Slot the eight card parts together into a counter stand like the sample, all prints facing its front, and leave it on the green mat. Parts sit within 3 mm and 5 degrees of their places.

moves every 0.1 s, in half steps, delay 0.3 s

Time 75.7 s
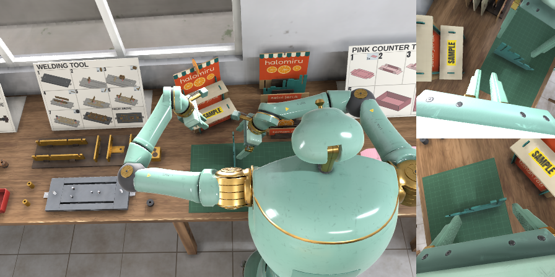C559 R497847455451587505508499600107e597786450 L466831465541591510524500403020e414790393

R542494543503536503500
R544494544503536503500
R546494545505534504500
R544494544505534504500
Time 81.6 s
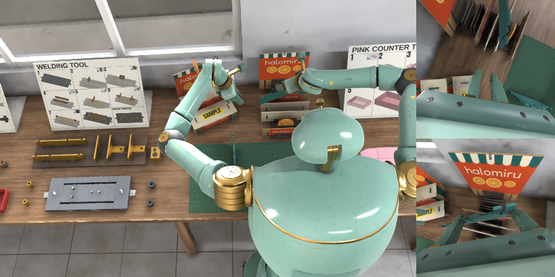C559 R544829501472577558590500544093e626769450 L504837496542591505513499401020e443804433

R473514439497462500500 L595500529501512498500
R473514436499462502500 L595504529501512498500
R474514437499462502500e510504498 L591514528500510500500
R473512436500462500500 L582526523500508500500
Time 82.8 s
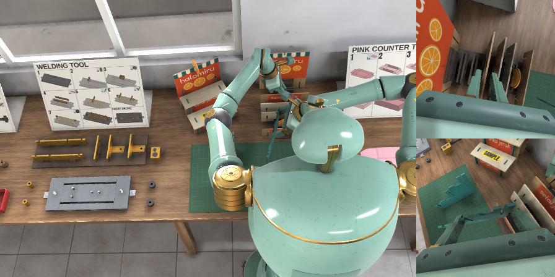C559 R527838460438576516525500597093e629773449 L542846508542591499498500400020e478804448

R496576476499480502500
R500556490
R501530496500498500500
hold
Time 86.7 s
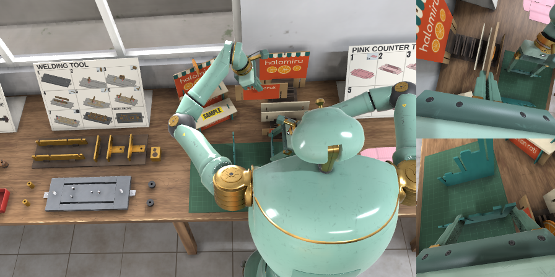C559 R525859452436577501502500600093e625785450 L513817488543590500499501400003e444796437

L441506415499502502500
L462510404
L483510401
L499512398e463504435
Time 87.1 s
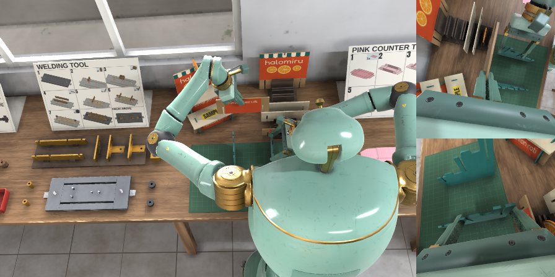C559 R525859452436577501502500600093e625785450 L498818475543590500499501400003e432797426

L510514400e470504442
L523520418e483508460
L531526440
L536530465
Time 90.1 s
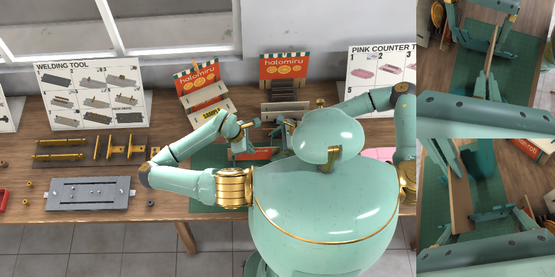C559 R524859452436577502502500600093e625785450 L507847443543590500500500400003e423809404

hold
hold
hold
L500504500
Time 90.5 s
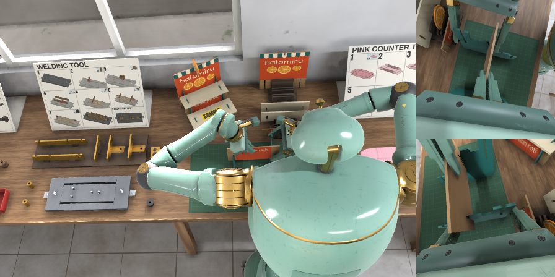C559 R525859452436577501502500600093e625785450 L507845442545589500500500400003e423809403

L503506500
L503508500
L501510498
hold
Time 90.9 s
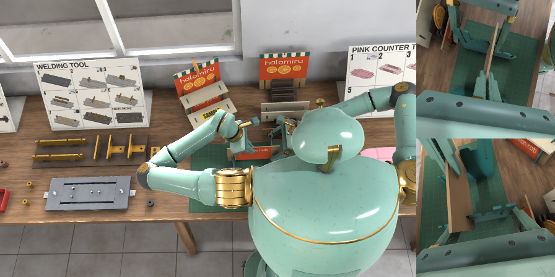C559 R525859452436577501502500600093e625785450 L507846443545589500500500400003e423809403

L501506498498500499500
hold
hold
L498496499
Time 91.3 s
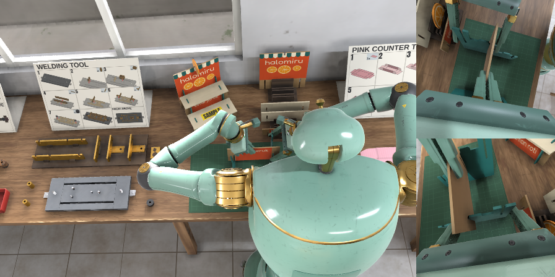C559 R524859451436577502502500600093e625785450 L507846443544590500500500400003e423809403

L497490500498500496500
L497490500
hold
hold
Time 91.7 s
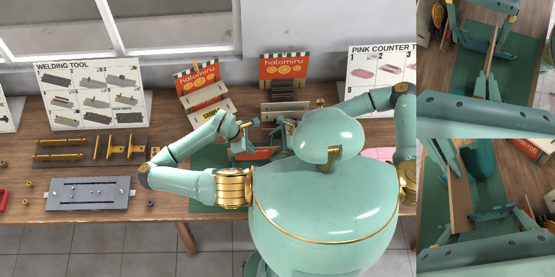C559 R525859452436577501502500600093e625785450 L507846443545589499500499400003e423809403

hold
hold
L500496497501500496500
L497496497502498491500
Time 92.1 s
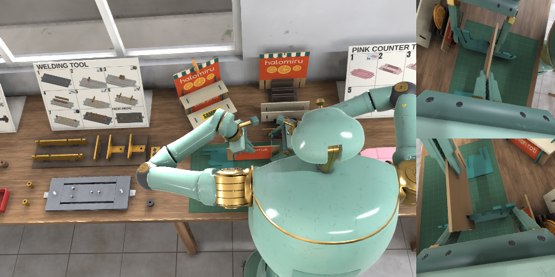C559 R525859452436577501502500600093e625785450 L507845443546589499500499400003e422808403

L497498497501498493500
L498504499501500496500
L500508500500500497500
L500508500
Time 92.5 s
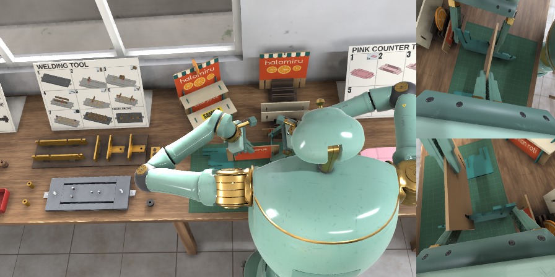C559 R525859452436577501502500600093e625785450 L507845442549587500501500400003e421808401

L501504498
L504502498501500498500
hold
L503500500500500503500
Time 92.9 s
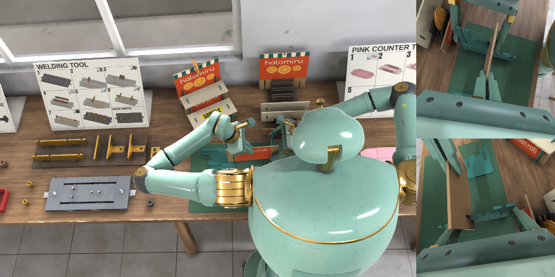C559 R525859452436577501502500600093e625785450 L506846442550586500501499400003e421808399

L503502500501500506500
L506502499501500508500
L504502498
hold
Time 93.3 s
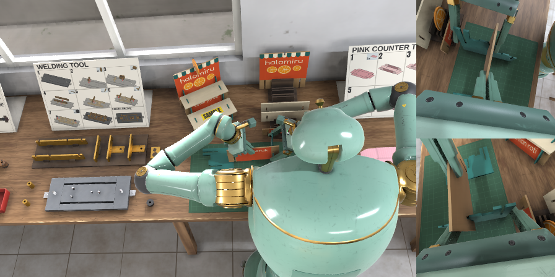C559 R525859452436577501502500600093e625785450 L507847443550587500501500400003e421808400

hold
L501496498
L503488500499500504500
L503488500
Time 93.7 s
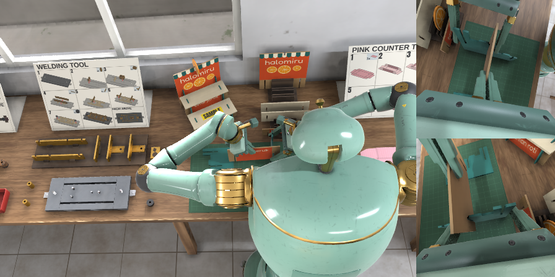C559 R525859452436577502502500600093e625785450 L508847442548588501501500400003e422809401

hold
hold
hold
L494496501501500496500
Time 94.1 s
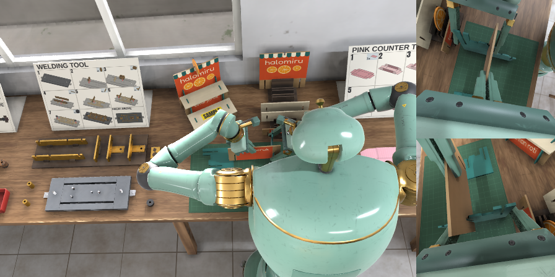C559 R525859452436577501502500600093e625785450 L508845442546589500501500400003e423809403

L489496501501500493500
L490500500499500494500
L496504499
L498508499
L501508498500500497500
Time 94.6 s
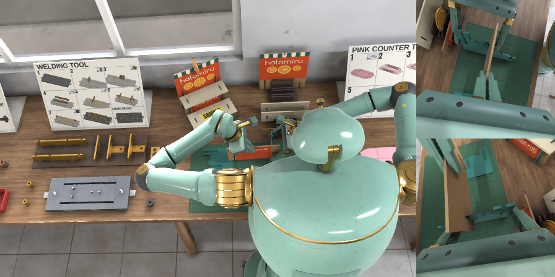C559 R525859452436577502502500600093e625785450 L507845443549587500501500400003e421807400

hold
L503502500
hold
L504500498
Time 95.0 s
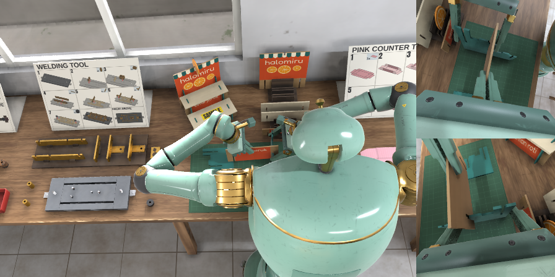C559 R525859452436577501502500600093e625785450 L506846443550586500501499400003e421808399

L504502498501500506500
L506504499501500508500
L504502501499500507500
L503502500500498503500
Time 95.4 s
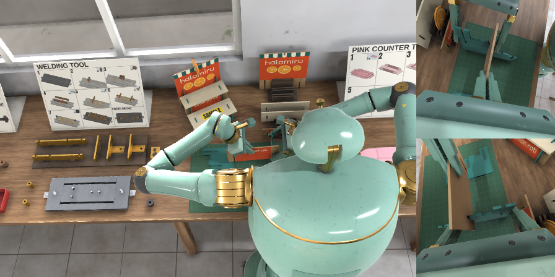C559 R525859452436577501502500600093e625785450 L507847443550586500501499400003e421808399

hold
hold
L501492498
L501486498
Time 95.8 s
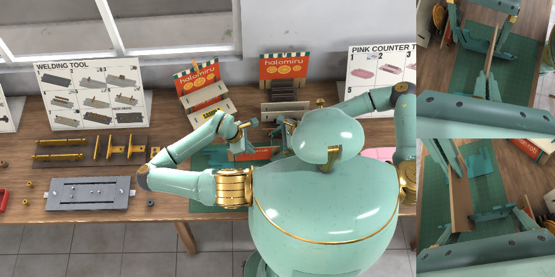C559 R525859452436577501502500600093e625785450 L507847443547588500501499400003e422809402

L501488498
hold
hold
hold
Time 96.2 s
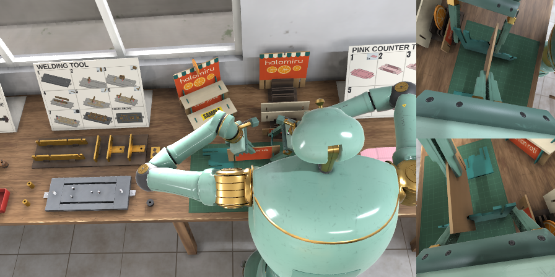C559 R525859452436577501502500600093e625785450 L507845443546589501502500400003e422809402

L494496501500502497500
L490496502499502494500
L490500502499500494500
L497506500
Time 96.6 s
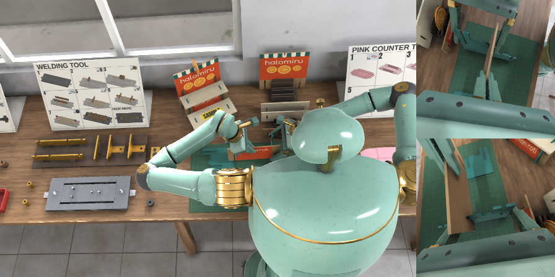C559 R525859452436577501502500600093e625785450 L507845443547588500501500400003e422808402

L500508500
L500506500
L501504498501500498500
L503502500
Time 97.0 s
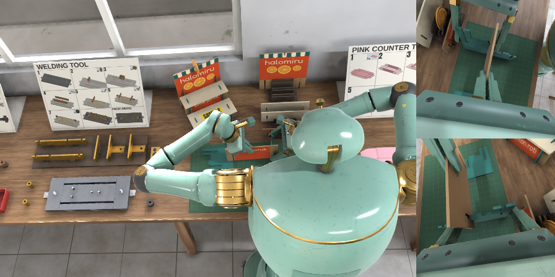C559 R525859452436577501502500600093e625785450 L506846443549587500501499400003e421807400

L503500500
L503500500
L504502501501498506500
L506504499501498508500
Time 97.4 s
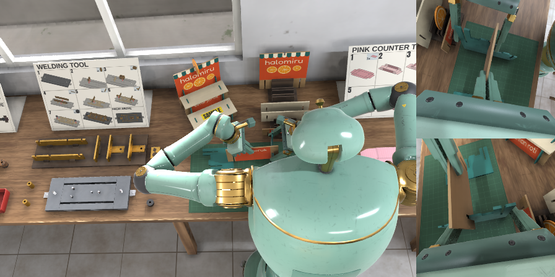C559 R525859452436577502502500600093e625785450 L506846443550587500501500400003e421808399

L504502501501500506500
L503500500500500503500
hold
hold
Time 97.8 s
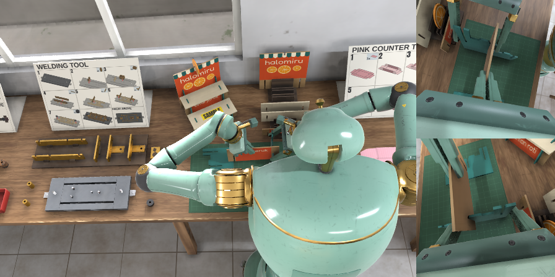C559 R525859452436577502502500600093e625785450 L507847443547589500501499400003e422809402

R498498499500498500514
hold
hold
R501500498
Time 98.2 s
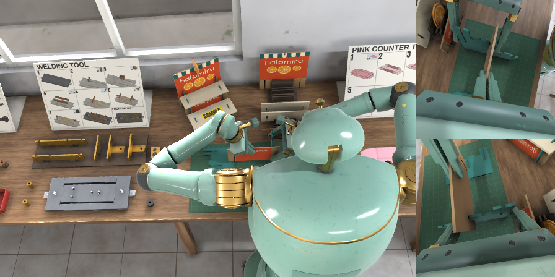C559 R525859452436577501502500600093e625785450 L507847443546589500501500400003e423809402

hold
L501502498
R501498498 L501506498500502500500
R508488499 L501518498
R518476500 L500530500
R530466499e527464496 L500536500
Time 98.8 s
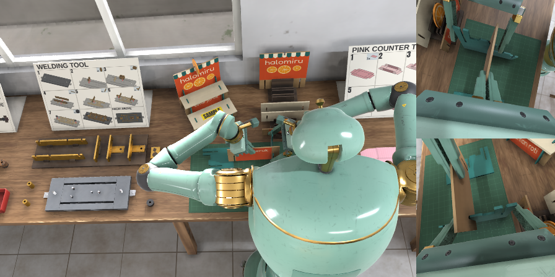C559 R525859451436577501501500600107e625785450 L507848443546589500501500400003e423809402

R538458498500500497500 L500536497
R550452502 L500526497
R563452508501500493500 L500516497
R573470519500500484500 L500510500
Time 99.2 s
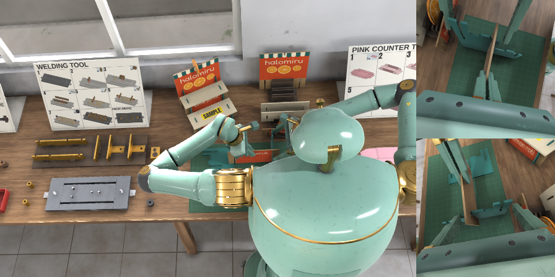C559 R528854452436577501501500600107e628780449 L508854443546589500500499400003e423811401

R572488529497500479500 L498508499498502499514
R560498528498500480500 L497506500498502499513
R543502520499498486500
R525500510499498492500
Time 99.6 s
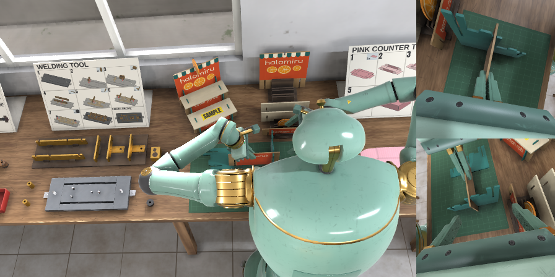C559 R544845454442581502502499600107e640768445 L508857443545589500500500400003e424813401

L501498498
R500500500
R498500499500500500460
R500500500500500500460
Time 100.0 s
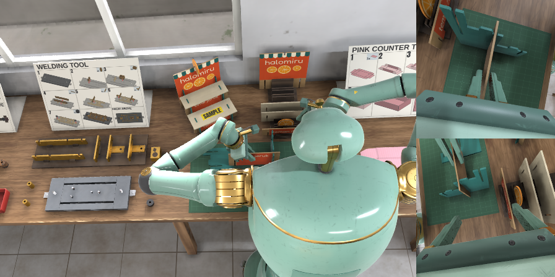C559 R551845458449586500501500600107e642766444 L508858443546589499500500400016e424813400

R500500500500502500460
R501500498500500500460
R501498498500500500460
R500498500500500500483
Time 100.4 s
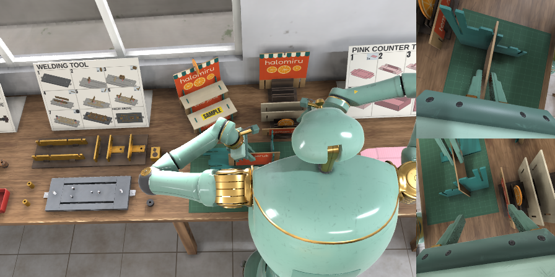C559 R551845458449586500501500600066e642766444 L508858443546589499500500400016e424813400

hold
hold
R499500502 L500496500
R494502511500500497500 L500480500e500500500
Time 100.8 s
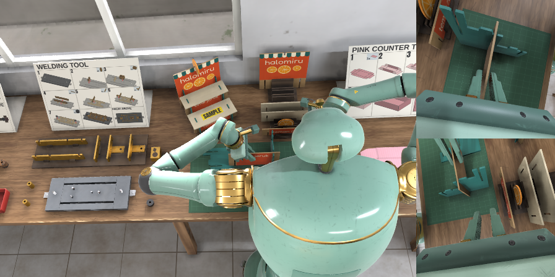C559 R551845458449586500501500600020e642766444 L508858443546589499500500400016e424813400

R485506524499500494500 L498462499
R474510544499500492500 L486444499
R467516559500500490500 L471432504500498500500
R467528559500500490500 L456428518
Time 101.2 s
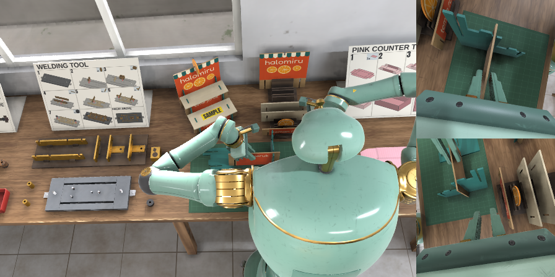C559 R550846460450587500501500600020e641766444 L508855443546589499500500400016e424813400

R473540548499500492500 L449432536
R484542528 L450450560
R495536512 L453468578499502502500
R502520501 L457480586
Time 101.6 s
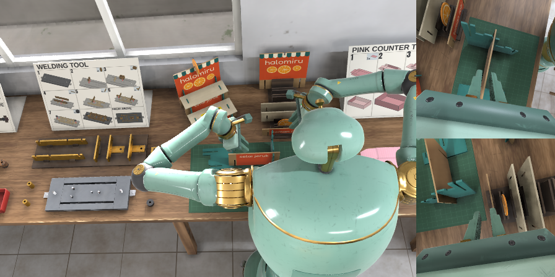C559 R544851472457590499501501600020e630769449 L500840445546589500500500400016e420805400

R502504501503500500500 L460482583500500503504
L468486567
L476490548
L487496525
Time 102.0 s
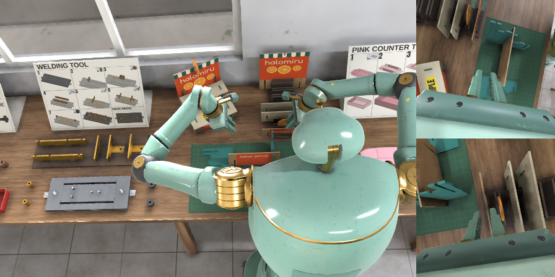C559 R543857475458591500501501600020e625774450 L489833465545589499499499400021e422800408

hold
hold
hold
R498518499500502500500 L518502512
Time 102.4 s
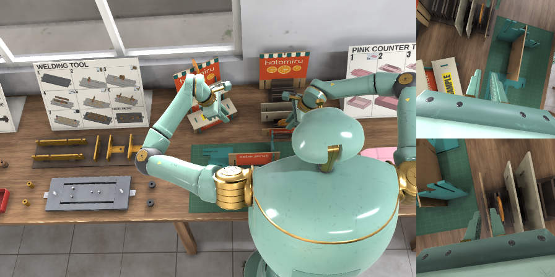C559 R543857475458591500501500600020e625774450 L486832471545589499499499400020e423800412

R497534500502504501495 L538506526
R496540502 L561510540
R499536502 L576514550
R500532500e490518502 L585514554502500501500
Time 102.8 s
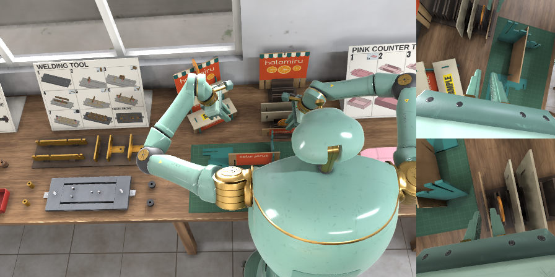C559 R542860474458591500502500600020e624775450 L488832473545590500499500400020e424800413

R500528500e494514501 L588514557
R501516498499500502500e497510500 L587514558502500501500
R500504500499500502485 L585516557
L582524552
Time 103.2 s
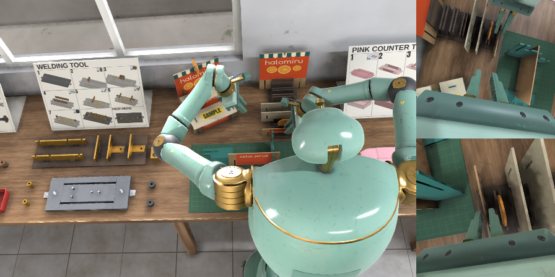C559 R542868475458591501502500600015e623780451 L504835484544590499499499400020e436804426

L571534546502500501500
L545544530e554520519
R500496497 L520544514
R500480497 L503528503
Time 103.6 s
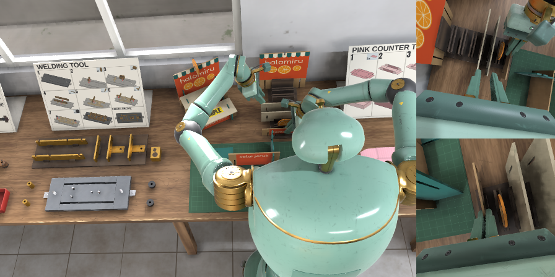C559 R542869475457590501503501600003e622781451 L522840496543590498499499400020e453805439

R500460497 L498508499501500498500
R503436497
R501416498
R501406498 L501500498
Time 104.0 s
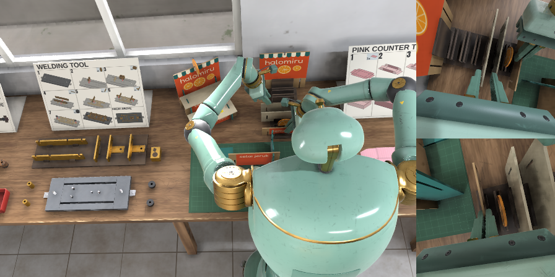C559 R542866475457590501503500600003e622780451 L526847499543590499499499400020e460809441

R501402496
R495402488501500498500
R485408477
R470434455
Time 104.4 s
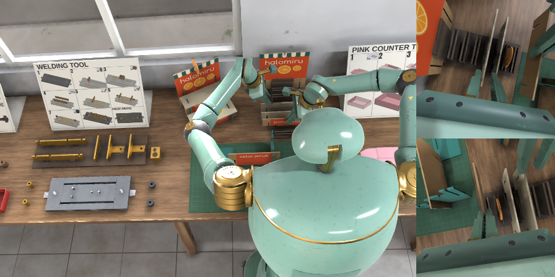C559 R542845475457590501503500600003e627766449 L526847499543590499499499400020e460809441

R454462431
R445486419
R445500419e449472499
R444508417e440478500
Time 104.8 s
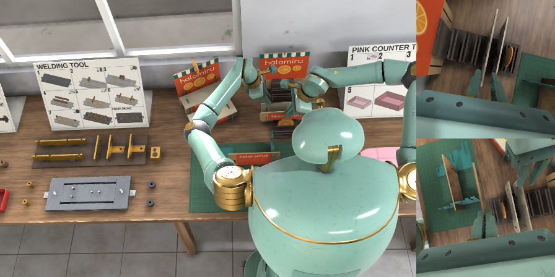C559 R537831468457590502503500600003e626758447 L526847499543590499499499400020e460809441

R444508417
R444506417500500500500
R444506417
R444512420
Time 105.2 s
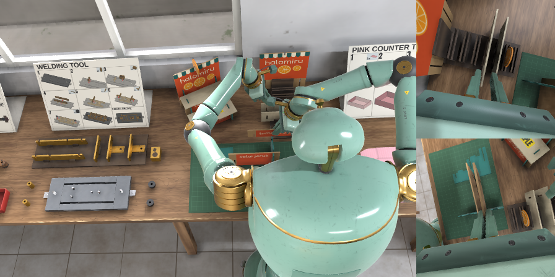C559 R523831447457590501502500600003e612751447 L526847499543590499499499400020e460809441

R447522423
R458542437
R472562456
R484576476
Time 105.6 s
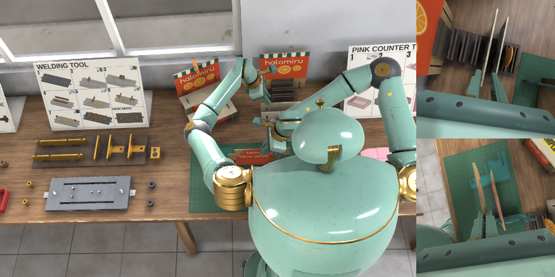C559 R512833432458591501503500600003e600749446 L526847499543590499499499400020e460809441

R495578493
R500568500502500501500
R500548500e500554510
R500526500
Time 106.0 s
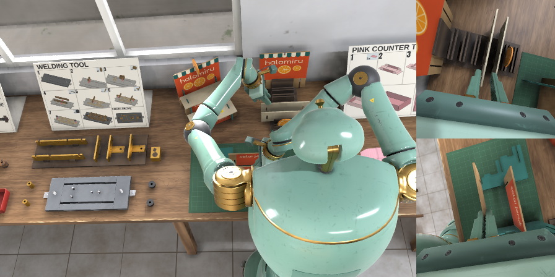C559 R506848424458591500502501600003e587757445 L526847499543590499499499400020e460809441

hold
hold
hold
R501478498 L500476500
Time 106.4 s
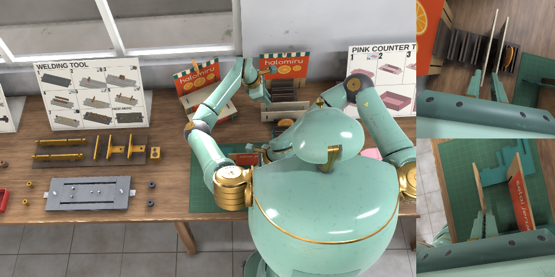C559 R506857424457590501502500600003e585767447 L526847499543590499499499400020e460809441

R501454498 L498450499
R503428500 L488424490501500498500
R506412505 L474416476500500497500
R519416524 L449438458499500494500e441490474
R534430546 L428470440499500492500
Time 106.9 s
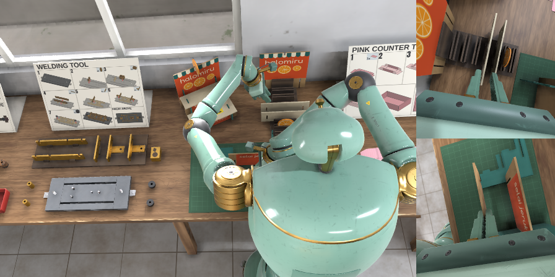C559 R507850424457590501502500600003e588761447 L526840499544590499499499400020e458805442

R546456567498500499500 L417490431499500492500
R554476579 L415494430499500492505
R558488584 L418498430498500490500
R559492585 L415502430498500490518
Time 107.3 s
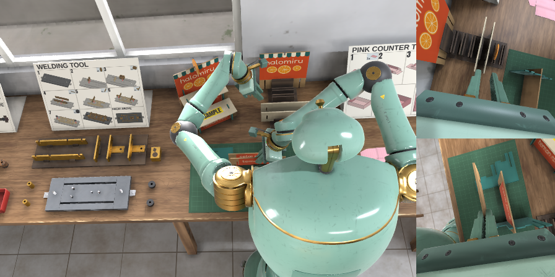C559 R511835429457590501502500600003e596753447 L516829490547588500499500400020e447804436

R558492584500500500500 L414510432499500486500
R557492581 L415518433498500480513e436492392
R558492584 L416528436498500475500
R555498581500500500500 L421538442497502472519
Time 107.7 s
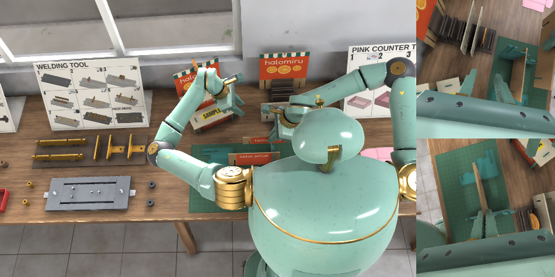C559 R525831450457590501502500600003e617754448 L496829474554584500500501400038e425804413

R551516573 L424546450498500467500
R543540564 L426552455499500463520
R525562539 L429556457499500463500
R509576518e492540509 L435560459498500465500
